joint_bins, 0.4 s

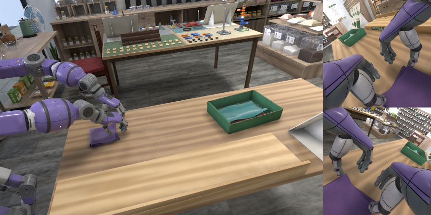R joints 120 16 -114 53 101 -33 20, 711 -43 53, -4 13 -99, 94 35 1, 42, tips 15 19 124, 21 76 125, 4 76 125, -13 76 122. L joints 118 18 -107 54 94 -36 21, 708 49 52, -4 -13 -99, -94 35 -1, 43, tips 15 -18 125, 21 -75 126, 4 -76 125, -12 -77 121. Torso joints 378. Base. Camera 815 -797 658, 14 81 -57, 97 -22 -7

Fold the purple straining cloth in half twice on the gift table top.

153 152 111 182 100 138 173 117 128 128 128 128 128 128 128 128 128 128 128 128 148 154 116 181 97 133 174 116 128 128 128 128 128 128 128 128 128 128 128 128 128 128 128 128
